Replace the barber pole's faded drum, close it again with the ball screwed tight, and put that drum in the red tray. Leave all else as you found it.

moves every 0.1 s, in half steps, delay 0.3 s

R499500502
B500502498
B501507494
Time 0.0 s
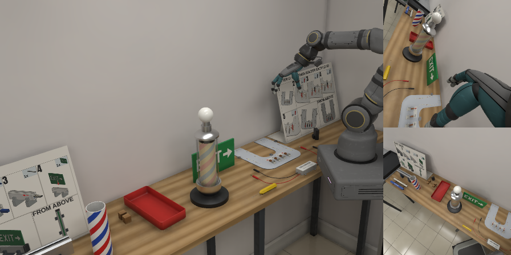C522 R584623634499600501400499506081t513490603i518589604m503589605e662574580

B503515488
B504523482
B505530475
B507537469
B508544463
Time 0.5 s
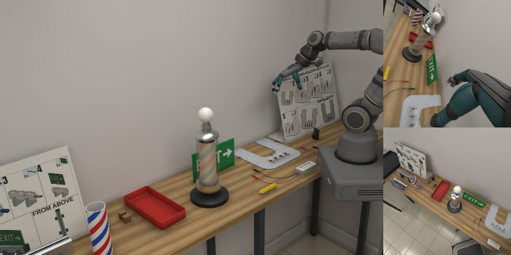C522 R584623633499600501400499508081t513490603i518589604m503589605e661574577

B510551458
R497500498 B511556453
B513561449
B513566445
B514570442
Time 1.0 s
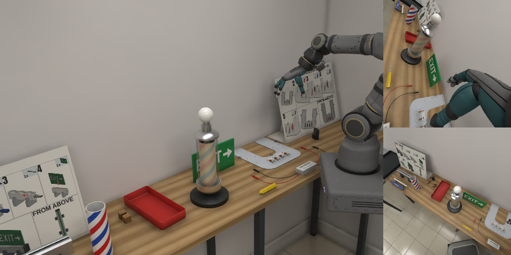C522 R584623621499600501402499519081t513490603i518589604m503589605e655574557

B515572440
B516574438
B517576436
B517577436
B516577436
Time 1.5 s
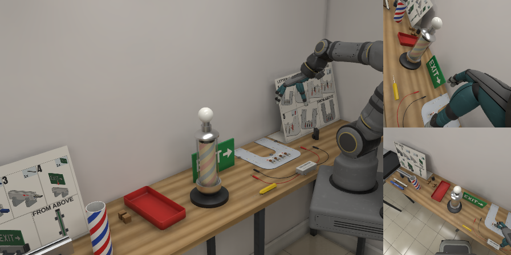C522 R580623599500600502408499539081t513490603i518589604m503589605e638574526

B516575437
B516573438
B515571441
B514568443
B513564447
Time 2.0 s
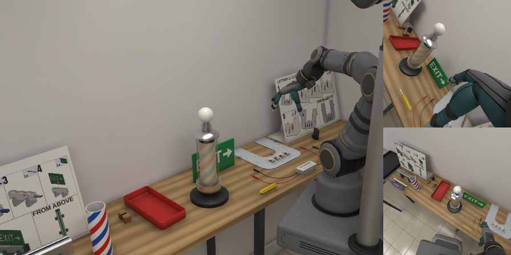C522 R571623578500600502419499559081t513490603i518589604m503589605e612574494

B512559451
B510553456
B509547460
B508541466
B506534471
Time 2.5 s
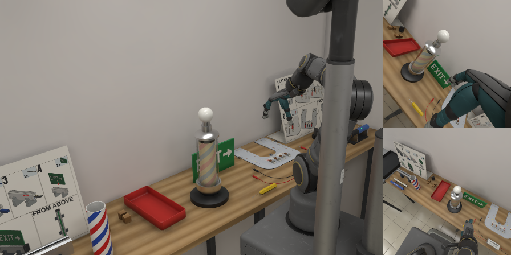C522 R560623562501600502432499573081t513490603i518589604m503589605e583574471

B505527478
B503519484
B502511491
B501507496
B503513500
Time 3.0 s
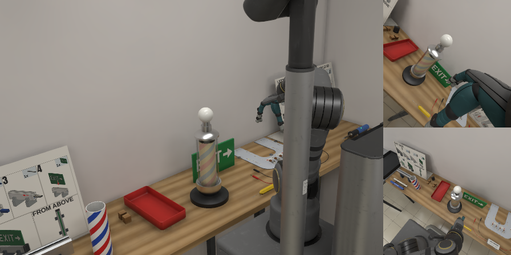C522 R553623555501600502440499580081t513490603i518589604m503589605e565574461

B505527501
B508542501
B511553501
B512558501
B511556501
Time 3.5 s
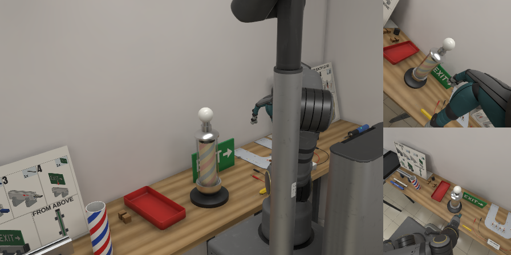C522 R547623551500600501440499580081t513490603i518589604m503589605e558574457

B509548501
B507534501
R504500505 B504518500
hold
hold
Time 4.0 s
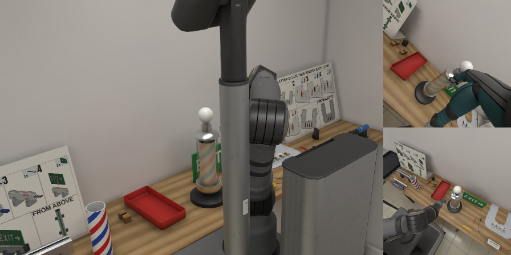C522 R521623538501600502440499580081t513490603i518589604m503589605e534574445

hold
hold
hold
hold
R518496530492500494500t500501500i500499500m500499500
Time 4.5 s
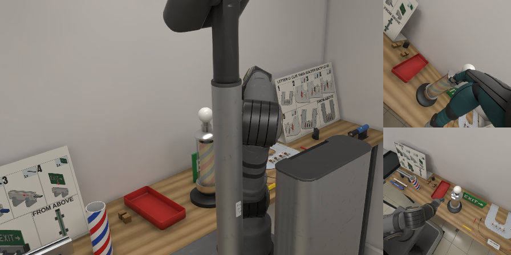C522 R519623538501600501440499580081t513490603i518589604m503589605e529574443

R535492558485500487500t500506502i500496501m500498500
R545490600475500480500t500501500i500499500
R542490625470504477500t500502501i500498501m500496500
R537490643465526480500m500497500
R528490652465554483500t500502500i500497500
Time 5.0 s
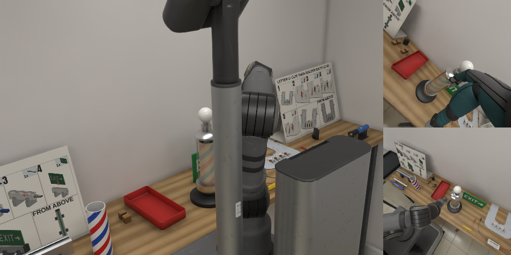C522 R523622543505600496440506580081t513493604i518586605m503588605e529571449

R508486649468580487500t500505501i500497501
R488480640471596489500t500502500i500501500m500498500
R468476612473604493500t500503501i500498500
R460476579476608493500t500511501i500492501m500496500
R461478541483614496500t500499500i500499500m500499500
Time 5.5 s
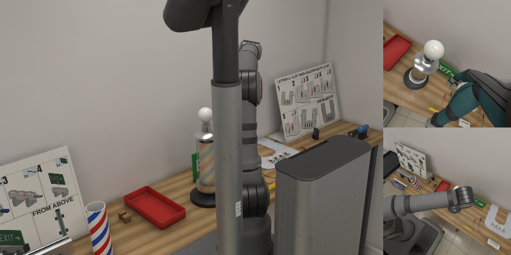C522 R530619570512594469464533587077t513495605i518584606m503585605e526570488

R467480516491620499500i500502499
R474482499500622500500
R474484492500622500500
R473486486500620500500
R471486482500620500500
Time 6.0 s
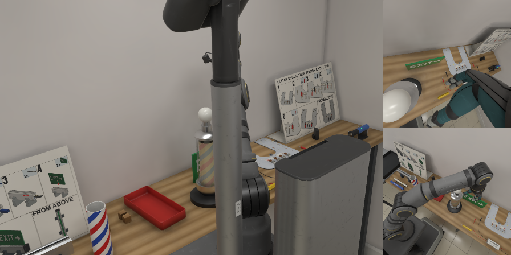C522 R521614587481588455539548579071t513498605i518582606m503582605e521582511

R469486478500618500500
R467486474500618500500
R465486473500618500500
R465484473500618500500
R463486472498618499500
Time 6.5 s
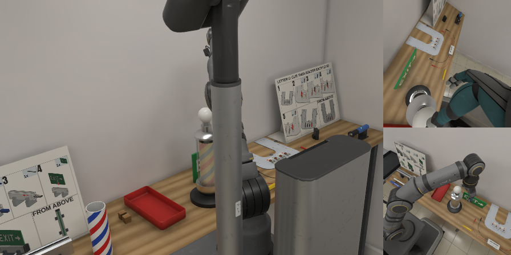C522 R514611587452588492587548509074t513496605i518583605m503583605e516580508

R460488470498618499500
R462490471498610499500
R466488472500596500500
R478492482500564500500
R489496492499532502500
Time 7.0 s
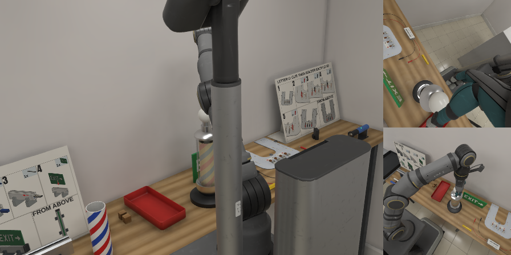C522 R508608582465588532562548438075t513496605i518583605m503583605e511579505

R498500499
hold
R502500501500500500500
R502502501
R500524503
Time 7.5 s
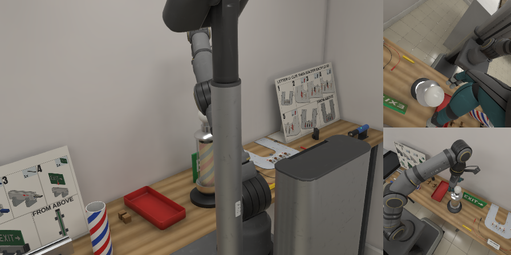C522 R505607579478588543535548419075t513496605i518583605m503583605e509579504

R500548503
R500566503
R501566498
R501548498
hold
R499506502
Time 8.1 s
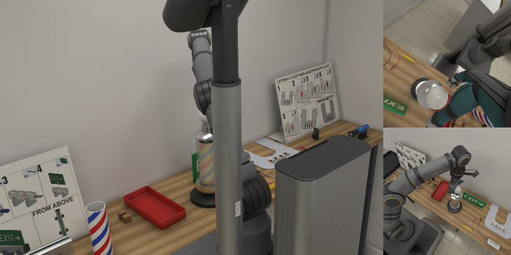C522 R505613579478588543535548419075t513496605i518583605m503583605e509578502

hold
R500500500t500501500i500497500m500498500
R502502501t500506500i500492500m500492500
Rt500510500i500488500m500488500
Rt500510499i500488500m500488500
Rt500509499i500488500m500488500
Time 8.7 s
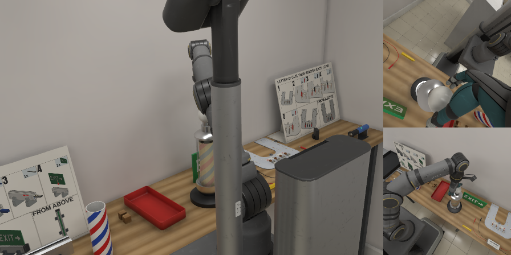C522 R505620579478588543535548419074t513496605i518582605m503582605e509577500

Rt500510500i500489500m500488500
Rt500511500i500501500m500495500
Rt501513499i500492499m500497499
Rt502529494i499481496m500491497
Rt504542485i499471491m500485495
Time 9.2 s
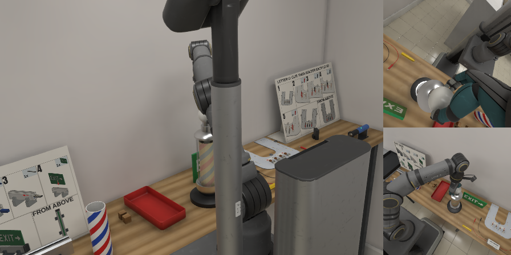C522 R505620579478588543535548419046t513508604i518567606m503566606e509577500

hold
Rt504542484i499470490m501482495
hold
Rt502536488i500474493m501485496
Rt501531492i501478495m501488497
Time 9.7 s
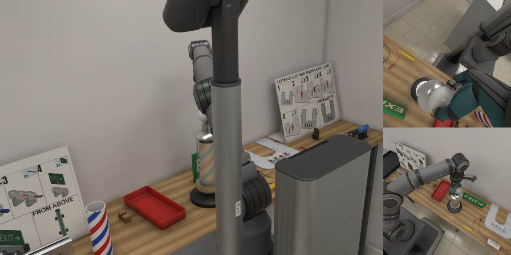C522 R506620579478588543535548420042t513511605i518566605m503566605e509577500

Rt501533490i501476494m501487496
Rt502535489i499475493m501486496
R502500501500488500500t502539487i499473492m501484496
R503500502500476500500
R505500503500466500500t501531492i499478495m501487497
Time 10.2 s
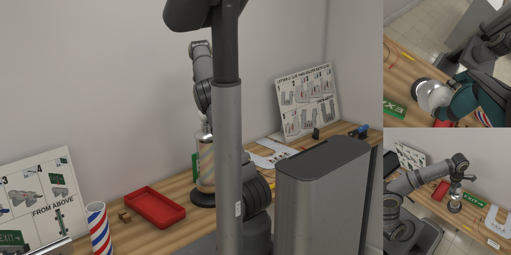C522 R505620579478588543535548419043t513511605i518566605m503566605e509577500

R504500505498464499500
R504500505500464500500
R504502505500464500500
R505502503501462498500
R504502505501458498500
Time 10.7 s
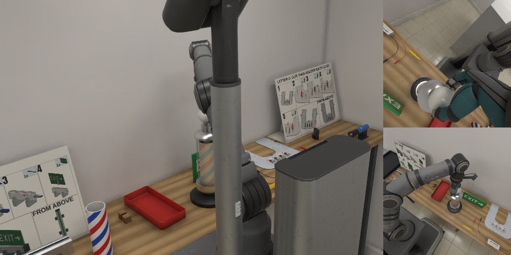C522 R505620580471588539548548426043t513510605i519565605m504566606e509577500

R503502507500430500500t503534490i498478494m500487496
R503500509500396500500t504538488i498476493m500486496
R502500514500366500500t504542485i498473491m500485495
R500500514500356500500t504544484i499472491m501484495
R497500515500354500500
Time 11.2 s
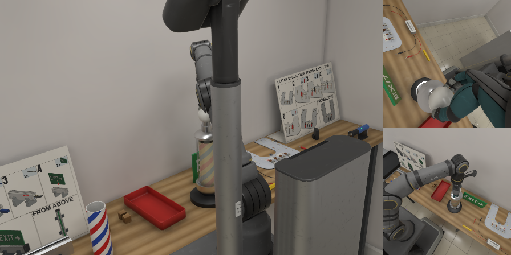C522 R505620580458588524573548452043t513510605i518565605m503565605e510576499

R495500514500354500500t503543484
R492500511501354498500
R490500510501354498500
R490500508500354500500
R489500505500354500500
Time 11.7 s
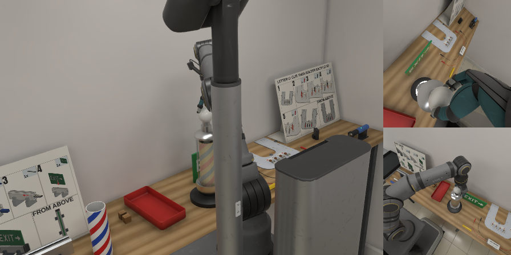C522 R503620581456587479581548533042t514510605i519565605m504565605e513576500

R489498502499354502500
R488498499502354501500
R489498495499354502500
R491498491502354501500
R494498488499354502500
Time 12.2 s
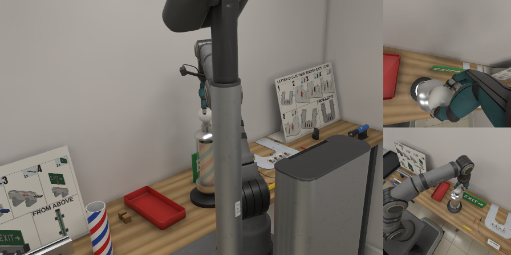C522 R501620579500588452506548587042t515510605i519565605m504565605e516577503

R496498488499354502500
R501498488499354502500
R505498486500354500500t501542484
R506498487500354500500
R509498487500354500500
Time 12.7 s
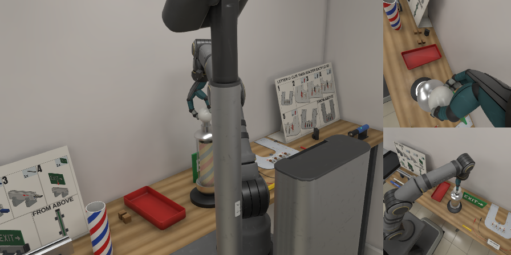C522 R502620577545588483420548535042t515511605i519565605m504565605e518579506

R511498491498354499500
R515498493498354499500
R515498496498354499500
R516498499498360499500t502535490i498476493m501486496
R512498501500396500500t501514498i499490499m500494499
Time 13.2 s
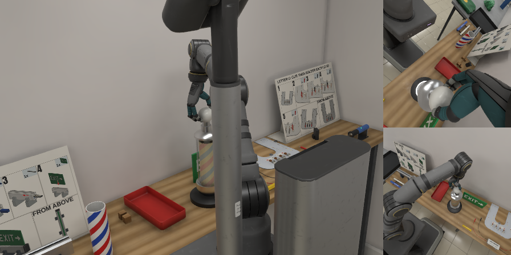C522 R505620577535587533433548444042t513511604i519566605m504566605e519578505

R506498502500448500500t501499500i500501500m500499500
R500498503500524500500t501499500i500501500m500501500
R495500504498588499500t500498500i500501500m500501500
R488500506500630500500t500498500i500501500m500501500
R484500509500644500500t500495500i500504500m500503500
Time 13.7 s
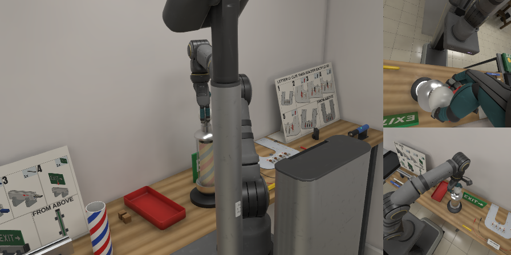C522 R506620578501588548492548413046t513510604i519568606m504568606e521577504

R488500511500646500500t500492499i499510499m500509499
R490500510500644500500t500491500i498514499m500513499
R494500513500644500500t500494500i498508500m500508500
R495498514500644500500t500498500i499501500m500501500
R500498514500646500500i500497500
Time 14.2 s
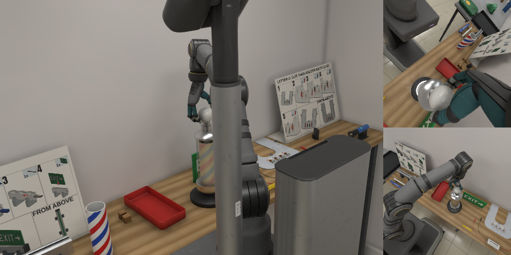C522 R505620577537588531429548448056t513505604i520573606m504573606e519578506

R504498512502644501500
R508500510502644501500i500499500
R509500509502644501500
R511502508500644500500
R511500508500644500500
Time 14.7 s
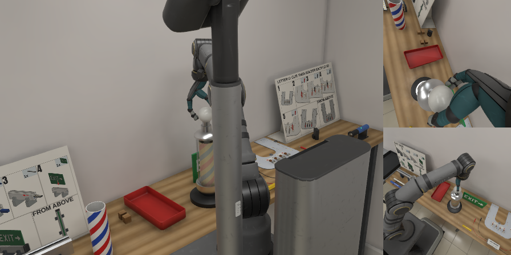C522 R502620577542587476427548548067t513500604i518579605m504579605e518579507

R512498504500644500500
R513498502500644500500
R514498498500644500500
R513500495501646498500
R510500492501646498500
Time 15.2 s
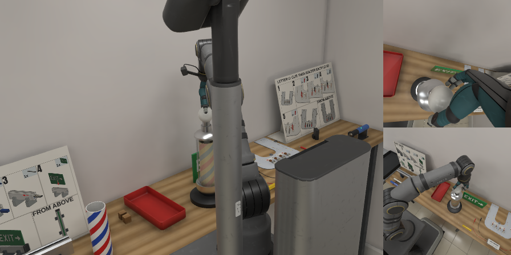C522 R502620579497587452510548587067t513500604i518579605m504579605e516577503

R510500490501644498500
R507498490500644500500
R504498488500644500500
R499500487500644500500
R496502488500640500500
